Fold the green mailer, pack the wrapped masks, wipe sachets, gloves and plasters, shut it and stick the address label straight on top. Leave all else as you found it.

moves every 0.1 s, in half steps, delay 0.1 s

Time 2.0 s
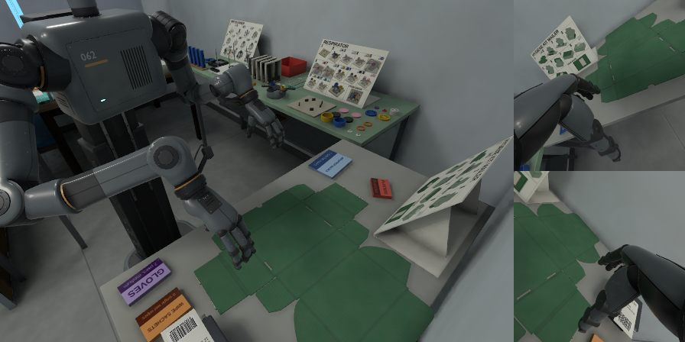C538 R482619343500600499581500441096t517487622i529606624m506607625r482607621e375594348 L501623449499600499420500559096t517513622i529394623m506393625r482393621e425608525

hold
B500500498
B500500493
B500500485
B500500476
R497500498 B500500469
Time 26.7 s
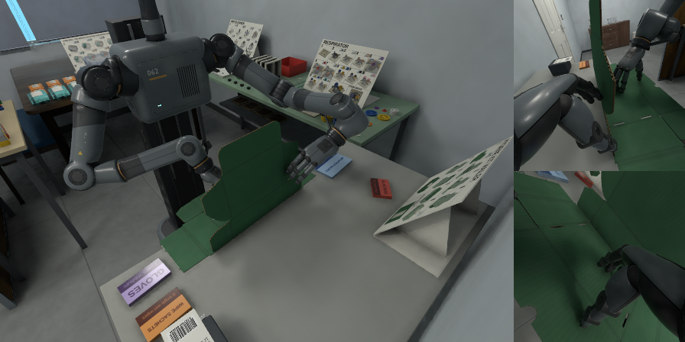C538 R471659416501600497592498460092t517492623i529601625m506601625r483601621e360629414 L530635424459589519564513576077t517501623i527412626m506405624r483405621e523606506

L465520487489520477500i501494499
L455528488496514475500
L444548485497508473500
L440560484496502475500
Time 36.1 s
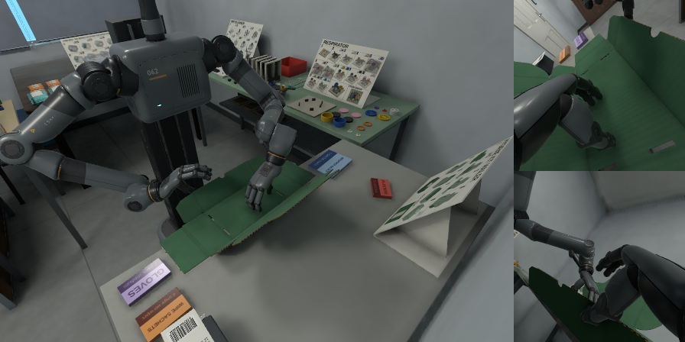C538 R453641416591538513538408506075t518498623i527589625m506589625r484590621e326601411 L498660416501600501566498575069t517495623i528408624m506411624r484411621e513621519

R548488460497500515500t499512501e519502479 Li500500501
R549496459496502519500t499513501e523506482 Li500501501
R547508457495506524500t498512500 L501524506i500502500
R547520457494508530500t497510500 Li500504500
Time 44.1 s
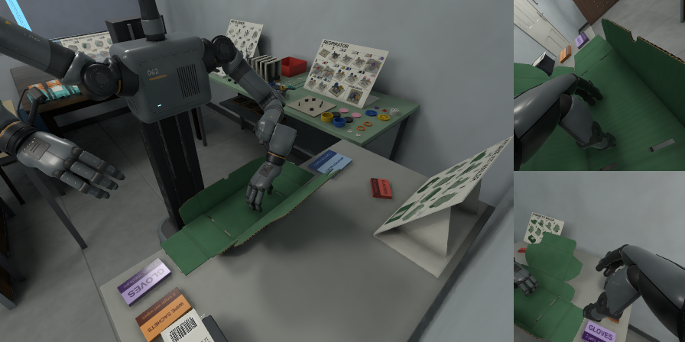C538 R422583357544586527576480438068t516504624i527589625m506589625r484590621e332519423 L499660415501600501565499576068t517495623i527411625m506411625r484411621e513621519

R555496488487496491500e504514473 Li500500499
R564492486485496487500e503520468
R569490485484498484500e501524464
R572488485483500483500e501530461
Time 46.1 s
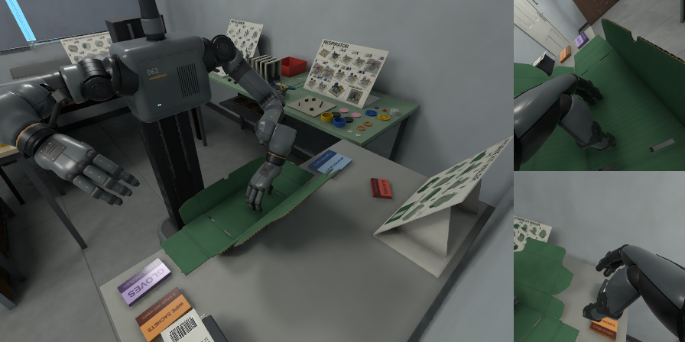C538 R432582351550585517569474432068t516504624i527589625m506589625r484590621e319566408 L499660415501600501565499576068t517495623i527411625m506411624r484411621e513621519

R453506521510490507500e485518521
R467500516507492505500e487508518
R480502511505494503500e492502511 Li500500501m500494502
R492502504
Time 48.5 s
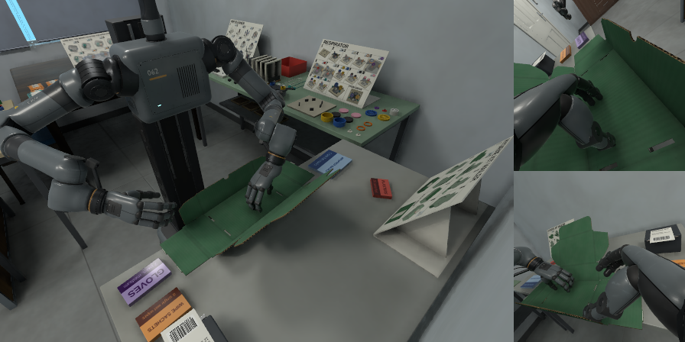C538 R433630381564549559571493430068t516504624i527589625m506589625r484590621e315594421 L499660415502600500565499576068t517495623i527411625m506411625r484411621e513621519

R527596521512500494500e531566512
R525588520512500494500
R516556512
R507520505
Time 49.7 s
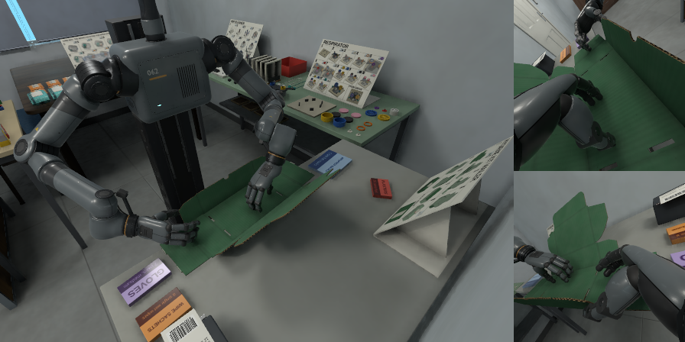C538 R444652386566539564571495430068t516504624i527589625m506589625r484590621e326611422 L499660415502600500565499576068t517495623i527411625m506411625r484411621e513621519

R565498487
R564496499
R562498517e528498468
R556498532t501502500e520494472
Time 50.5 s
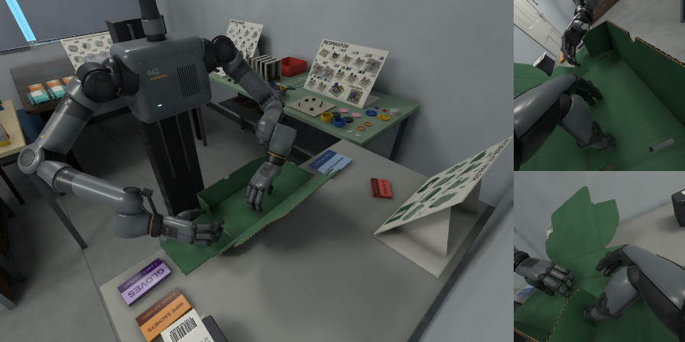C538 R459651383566539564571496429068t517505623i527589625m506589625r484590621e336613411 L499660415501600500566499576068t517495623i527411625m506410625r484411621e512621519

R477500408e525508486
R500502410t500499500e544508472
R525504417
R549506431 Lm500494501
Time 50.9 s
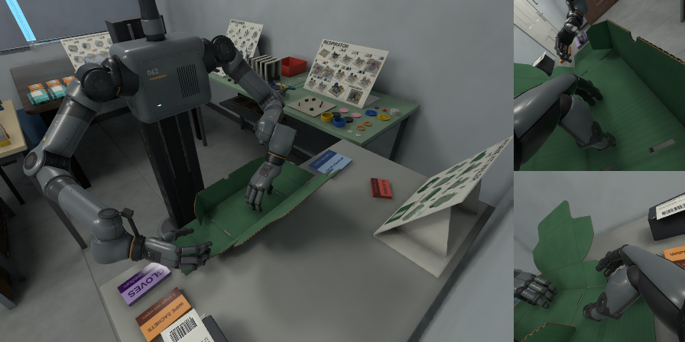C538 R455650366566538564571495429068t517505623i527589625m506589625r484590621e341615408 L499660415502600500565499576068t517495623i527411625m506411625r484411621e513621519

R564508465502496501500
R569508507500490500500
R541508536499484502500
R492506543499480502500 Lm500494502
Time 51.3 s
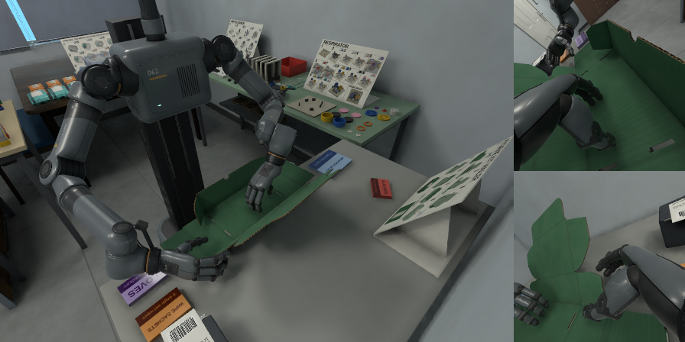C538 R467651359564538567574496433068t517504623i527589625m506589625r484590621e355618402 L499660415501600501566499576068t517495623i527411625m506411624r484411621e512621519

R461502541500476500500
R456498542500472500500
R470494550500476500500i500498500e477490501
R486492561502486501500
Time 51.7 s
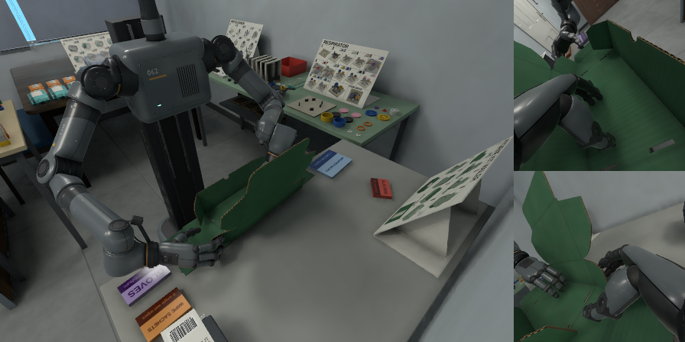C538 R460651370549539578585495448069t517504623i528591625m506589625r484590621e353617403 L499660415501600501565499576068t517495623i527411625m506411624r484411621e512621519

R507492566502502501500i500498500
R527496563500518500500i500498500
R539500559500526500500i500498500
R544506556500526497500t497494500 Lm500493502
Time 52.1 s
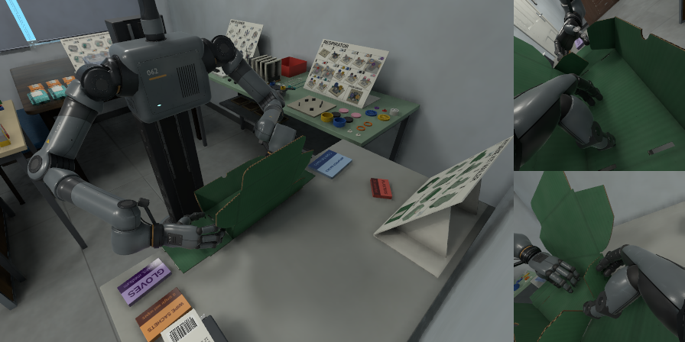C538 R463649383554539575582496443061t519511624i527589625m506589625r484590621e345616406 L498660416501600501566499575067t517495623i527412625m506411624r484411621e512621519

R545508551498522496500t496490500
R544508546497522498500t495488500e493488493 Li500499500m500493502
R526500518498518496500t498493499i500501500e493482485
R491496481501508498500 Lm500493502
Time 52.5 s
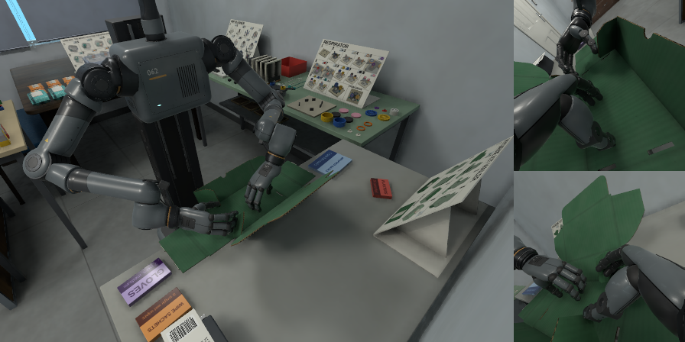C538 R472649394566539565572494431069t515503624i527587625m506589625r484589621e342615408 L498660416501600501566499575068t517495623i527412625m506411624r484411621e513621519

R465496453503502502500t500498500i500501500
R453494442503500502500t500499500i500501500
R451490438503500502500t501501500
R449482434t501504501i500499500m500499500
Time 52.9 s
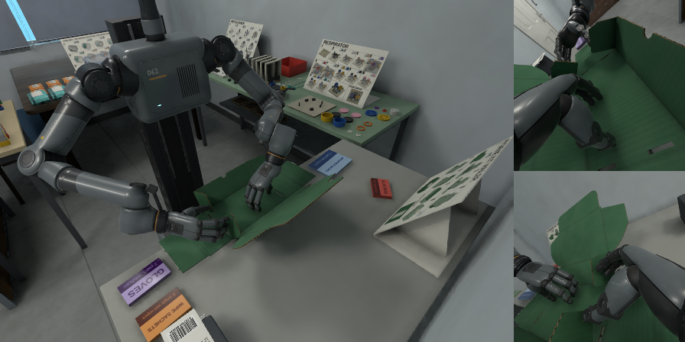C538 R464648384567538564570495429072t515500623i527588625m506589625r484589621e338613409 L498660416501600501566499575068t517495623i527411625m506411624r484411621e513621519

R458482446t502509501i500496500m500498500
R480492473t501503500i500501500m500501500
R499500492i500502500m500501500
Li500499500
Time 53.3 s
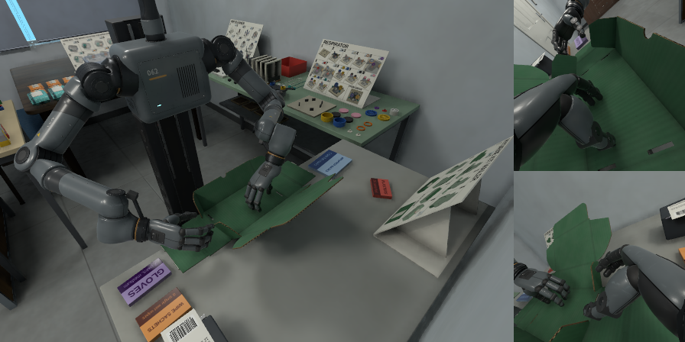C538 R456644376567538564570496429064t517506624i527587625m506588625r484589621e335612410 L498660416501600501566499575068t517495623i527412625m506411624r484411621e513621519

hold
hold
R497494493493488507500 L505504503i500499501
R491484491486476512500 L505478506510496500500
R488480489484470516500 L508440516509486509500
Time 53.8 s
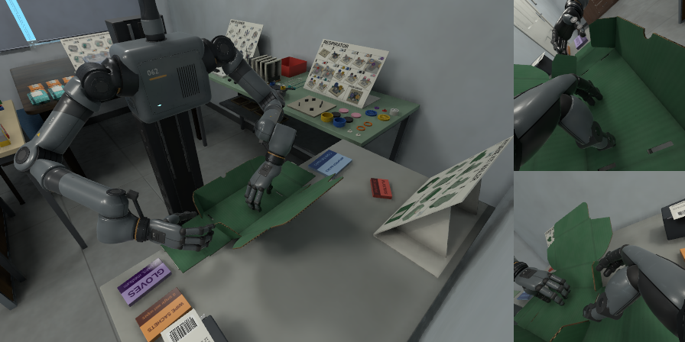C538 R456644376566539565571496430068t517504623i527589625m506589625r484589621e335611409 L498660416501600501566498575068t517495623i527411625m506410625r484411621e513621519

R486480495484470516500 L515412530506476516500i500501499m500503499
R484478498481470516500 L521424539505470521500m500506498
R490478500482470514500e515466464 L526452540505470523500
R500480503480472511500 L529476538504470525500
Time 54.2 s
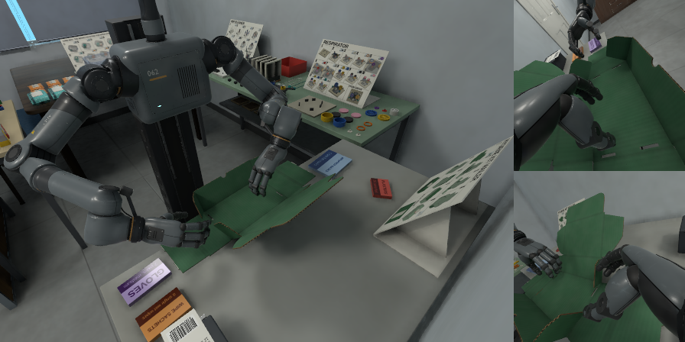C538 R452640375543556571586498450068t517504623i527589625m506589625r484589621e338605402 L501645421490599505554501584069t517495623i527411625m506408625r484411621e515619524

R508484506477472505500 L531488536504472525500m500501500
R510482510475472504500 L531492539504472525500
R510480514475474504500 L529492538504472525500
R510480514475474504500 L528492537504472525500
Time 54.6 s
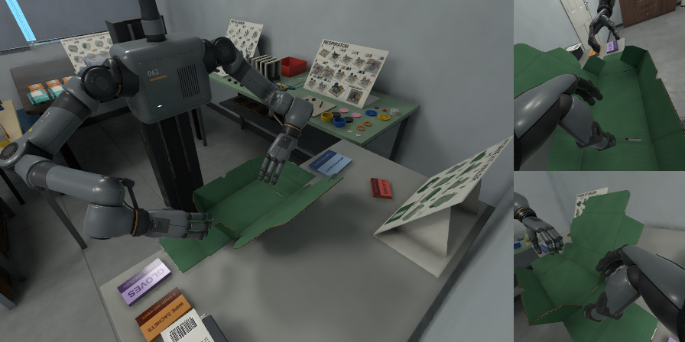C538 R452637375526568569594497467068t517504623i527589625m506589625r484589621e342600395 L506641428473596505536505593068t517496623i527411624m506410624r484411621e513620533

R511482515476472503500 L528492540504472525500
R512482514478472504500 L528494540503472524500
R512482514477472505500 L528496540503472524500
R511480515475472504500 L519500538500472524500
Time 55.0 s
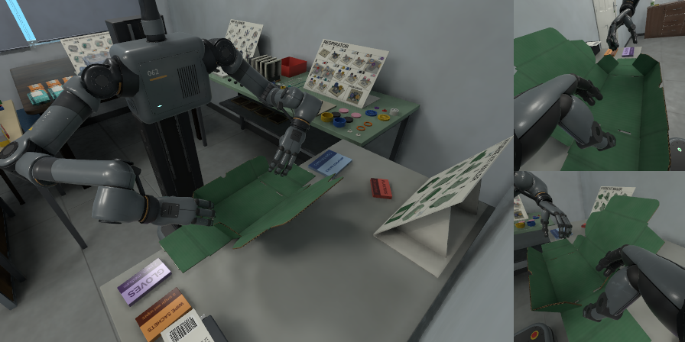C538 R454633378509581558599495490068t517504623i527589625m506589625r484589621e347598391 L512638437453588498511508599068t517496623i527411624m506411624r484411621e509621543

R510482517476472503500 L507506535495472524500
R513486519476472500500 L499512533492470521500
R517490522477472498500 L496516534491470520500
R521496529476472495500 L494516533489470522500e427522541
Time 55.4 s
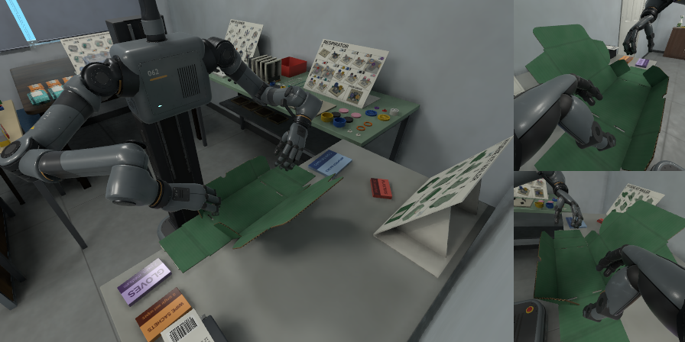C538 R457629381497591542599498512068t517504623i527589625m506589625r484589621e353595388 L515639444440579484488510599068t517496623i527411624m506411624r484411621e500624553

R525502535477472494500 L493516534489470522500
R528504537479472492500 L493518534491472520500
R528504537480472491500 L493518534491472520500
R528504537480472491500 L495518535489470522500
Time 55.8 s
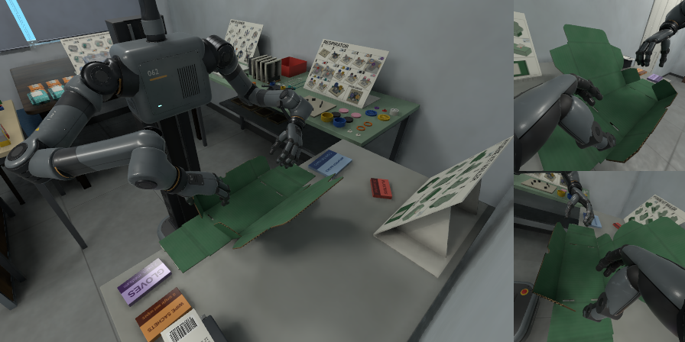C538 R461629386493596527595498531068t517504623i527589625m506589625r484589621e358596386 L514641450435568467467514593068t517496623i527411624m506411624r484411621e484627562

R526506536478472489500 L493520534489472522500
R528512537480474491500 L485530528492474526500
R533524540481476492500 L478538524492478529500
R539550545486480492500 L476542520494480530500
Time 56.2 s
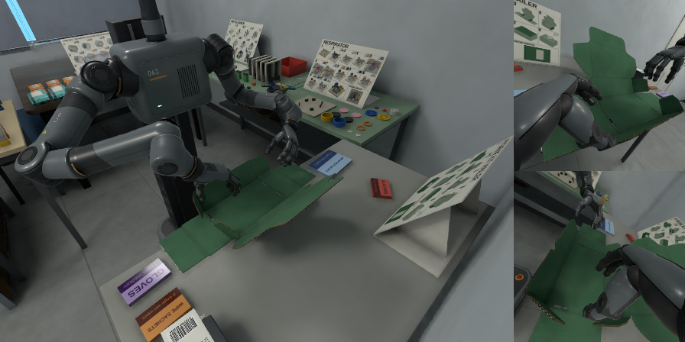C538 R467631394496599510586498551068t517504623i527589625m506589625r484589621e364598385 L512645457434554448445513583068t517496623i527411624m506411624r484411621e467628567

R543574547491486496500 L478538517495480528500
R535586537493492500500 L486524510497488518500
R524588522492496501500 L495508504498496506500
R512580511493498503500
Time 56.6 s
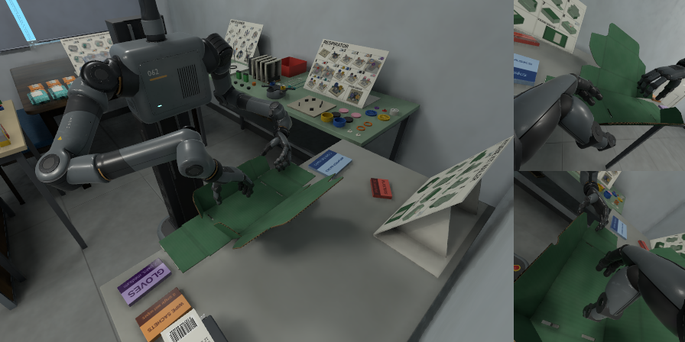C538 R476645403499600499578501562068t517504623i527589625m506589625r484589621e372604387 L508652461434537435431504572068t517496623i527411624m506411624r484411621e456628568

R505566503496500502500
R502544501
R499524502
R496520499
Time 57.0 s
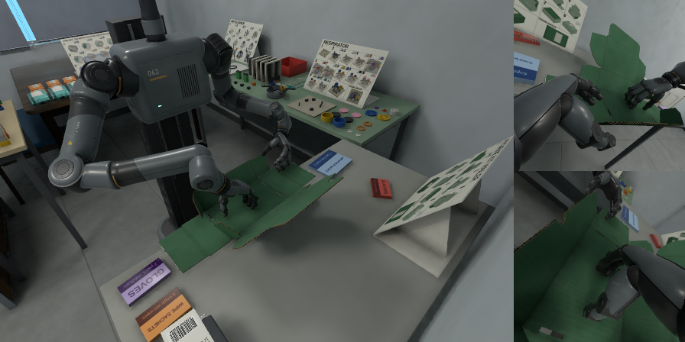C538 R479659405498600496578504563067t517504623i527589625m506588624r484589621e375609390 L508652461434537435431504572068t517496623i527411624m506411624r484411621e455628568

R496526499
hold
Rm500503501
hold
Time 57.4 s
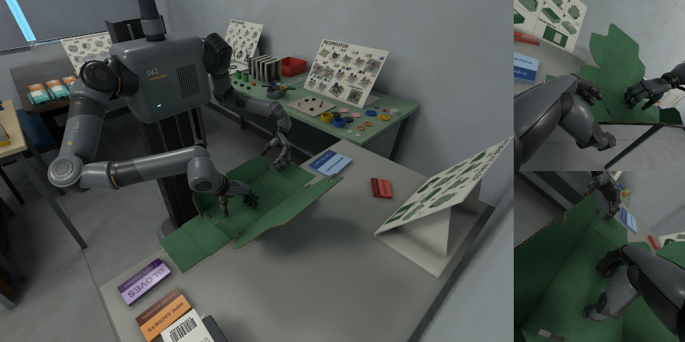C538 R479659405500600497578502563067t517504623i527588624m506587624r484589621e374610390 L507652461434537435431504572068t517496623i527411624m506411624r484411621e455628568

R496524499497500508500i500502501 L503502500
Rm500504501 L503502495
L514500470
Rm500504501 L525498444
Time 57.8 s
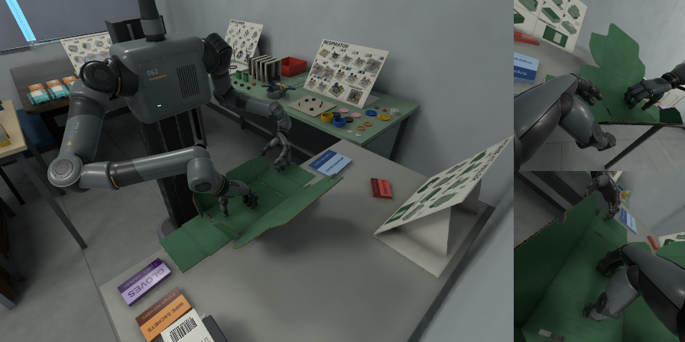C538 R478659405500600498578501563067t517504623i527588625m506588624r484589621e374610390 L508652460434537435431504572068t517496623i527411624m506411624r484411621e456628568

Ri500503500m500504501 L527498431
Rm500505501 L523500430
L511498429
L498498430
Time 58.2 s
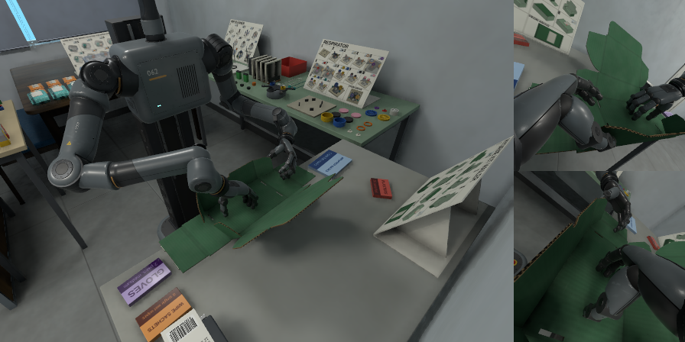C538 R478659405500600498578501563067t517504623i527588625m506588624r484589621e374610390 L512652446433537435431504573070t516497623i527411624m506411624r484411621e464633561

Rm500506501 L479498436
Ri500504500 L474496450t501498500
L513494489
Rm500506501 L562494527t502497501e526496499
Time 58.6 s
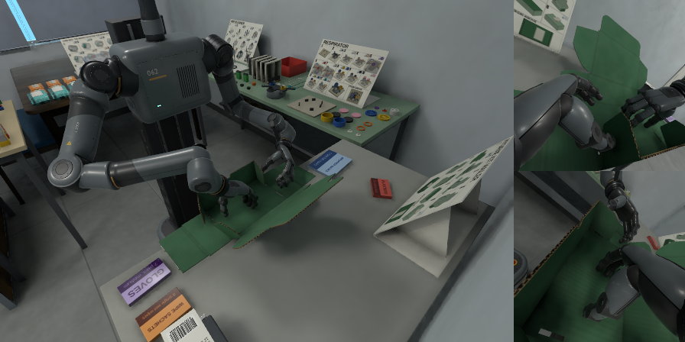C538 R478659405500600498578501563067t517504623i527588625m506588624r484589621e374610390 L508651435433537435431504573069t516497623i527411624m506411624r484411621e467636554

R497524500m500506501 L592498540
L597500532t500500501
L595500511t499501500
L590502488
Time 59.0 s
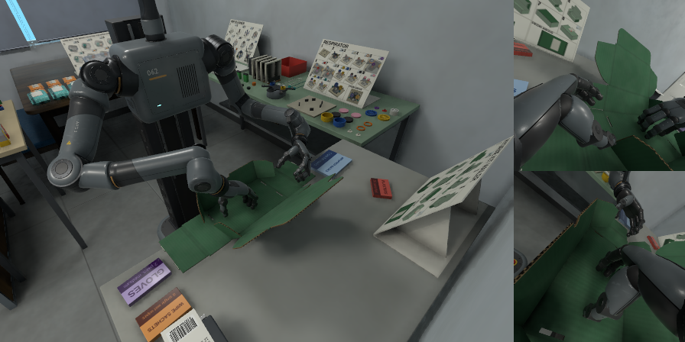C538 R478659405500600498578501563068t517504623i527589625m506589624r484589621e374609390 L524650441434537435431504572067t517494624i527411624m506411624r484411621e475635553

L578506459
L559508437502500501500
L515512430502508501500
L477512439500514500500
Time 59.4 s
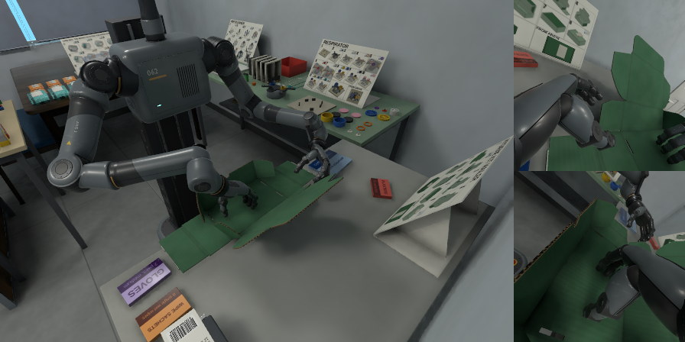C538 R478659405500600498578501563068t517504623i527589625m506589624r484589621e374609390 L540650434433536435432503573068t517495624i527411624m506411624r484411621e489634542

L458510483500518500500
Rm500506502 L457506526501522498500
L456502548501526498500
L455494539500528500500i500502501
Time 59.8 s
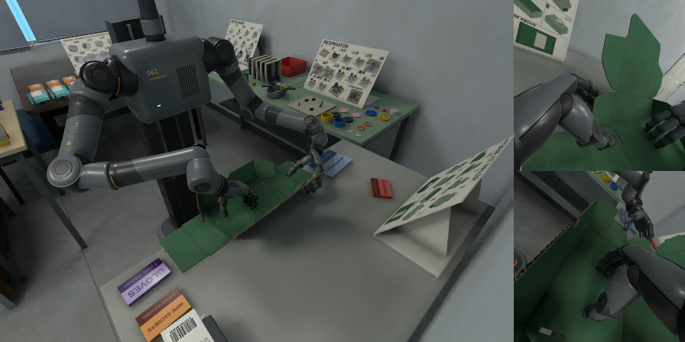C538 R478659405500600498578501563068t517504623i527589625m506589624r484589621e374609390 L531652432424537447444504583069t517495624i528410624m506411624r484411621e491634539

L448492522502520501500
L439490503i500503501
L437492485500490500500
Ri500504499 L440496467499476502500
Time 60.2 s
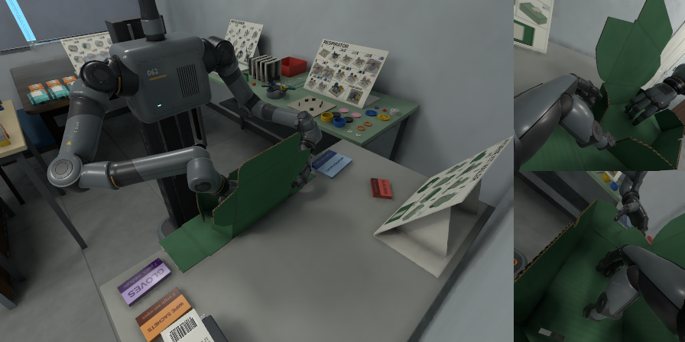C538 R478659405500600498578501563067t517504623i527588625m506588625r484589621e374609390 L519650436419537455452503588068t516495624i527411625m506411624r484411621e488634545

Rm500507501 L445498461497474500500i500499500
L450500457497476498500t501496500i500501500m500502500
Rm500508502 L455504456497476498500t501492500i500502500m500503500
Ri500501500 L462502463497480498500t501491500i500503500
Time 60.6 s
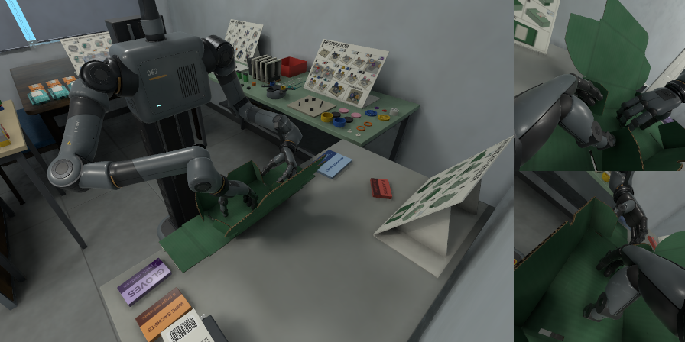C538 R478659405501600497578501563068t517504623i528591624m506588624r484589621e374610390 L508649428429537440437505577065t516494624i527412625m506412625r484411621e475637548

L496498495499488502500t500495500i500503500
L533496526t500501500m500499500
Ri500499500 L553494543503498502500t500504500i500500499
Ri500499500 L557494548503500502500t500505500i500498500
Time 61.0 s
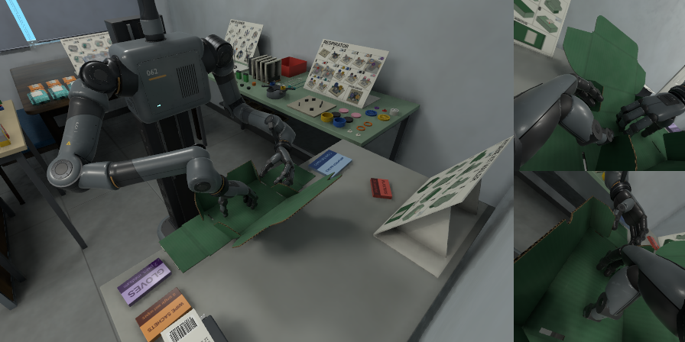C538 R478659405501600497578501563069t517504623i528591624m506589624r484589621e374610390 L507648428434536434431506572056t517487624i527415625m506413624r484411621e469637549

Ri500499501m500508503 L560486550t500504500m500499500e522490518
R496524499 L562480551500500503500t500503500i500498500e521490515
Ri500499501m500509502 L541486532t500503500
Rm500509502 L517498510t500504500i500498500m500499500
